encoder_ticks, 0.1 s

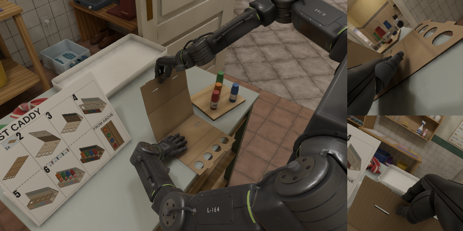R joints 96 35 -118 98 33 -45 106, 626 -98 225, 22 24 -94, 97 -9 21, 0, tips 13 31 104, 18 42 105, 3 41 103, -11 39 102, -24 42 92. L joints 35 13 -52 53 89 -57 -83, 488 2 -25, -4 -22 -98, -2 98 -22, 24, tips 46 -87 62, 23 -117 85, 4 -129 85, -17 -127 75, -34 -103 72. Torso joints 835. Base. Camera 128 490 838, 41 -56 -72, -80 -60 1
3140,2443,711,3160,2424,1536,3257,0,13,31,104,18,42,105,3,41,103,-11,39,102,-24,42,92,2449,2194,1461,2654,3063,1402,1108,24,46,-87,62,23,-117,85,4,-129,85,-17,-127,75,-34,-103,72,835,0,0,2048

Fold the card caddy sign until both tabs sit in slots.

3094,2494,737,3283,2218,1432,3365,0,16,64,85,16,23,95,4,35,100,-9,33,99,-22,39,91,2452,2193,1455,2651,3055,1404,1114,21,46,-87,62,23,-113,89,4,-130,84,-17,-127,74,-33,-104,71,835,0,0,2048
